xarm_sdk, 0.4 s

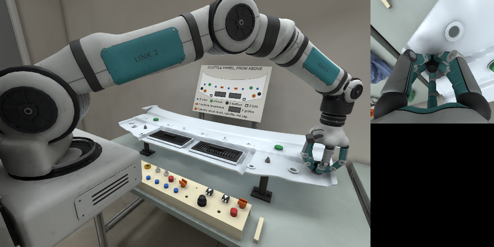R 603 -463 164, 0 0 -100, 99 10 0, 23, tips 0 -19 146, 18 -6 145, 12 15 146, -11 16 146, -19 -6 145. Base. Camera -66 -357 485, 80 50 -33, 53 -85 1
arm.set_servo_cartesian([603.4, -462.6, 164.0, 179.9, -0.2, 95.7])
arm.set_gripper_position(122)
arm.move_thumb(0.0, -18.9, 145.6)
arm.move_index(18.1, -5.6, 145.0)
arm.move_middle(11.6, 15.5, 146.1)
arm.move_ring(-11.4, 16.3, 145.8)
arm.move_little(-18.7, -5.9, 145.0)
base.move(0.0, 0.0, 0.0)

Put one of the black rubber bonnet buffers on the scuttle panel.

arm.set_servo_cartesian([603.6, -463.4, 161.6, 179.8, 0.0, 47.4])
arm.set_gripper_position(41)
arm.move_thumb(0.0, 8.2, 127.4)
arm.move_index(-14.9, 6.1, 118.1)
arm.move_middle(-14.1, -13.8, 117.1)
arm.move_ring(12.6, -13.8, 115.8)
arm.move_little(15.7, 5.4, 117.4)
